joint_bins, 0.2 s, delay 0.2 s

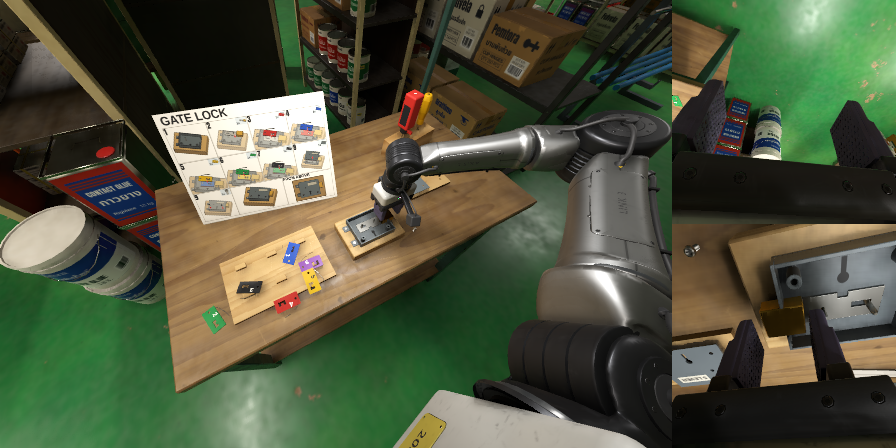R joints 107 75 -119 122 -93 77 -121, 402 -384 75, 0 0 -100, 22 98 0, 42. L joints 137 5 51 117 35 91 41, 46 519 444, 0 0 -100, 0 100 0, 94. Torso joints 307. Base. Head -39 58. Camera 213 -44 582, 41 -34 -85, -64 -77 0

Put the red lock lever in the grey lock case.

127 103 129 139 125 127 124 102 128 128 128 128 128 128 128 255 127 128 128 128 128 128
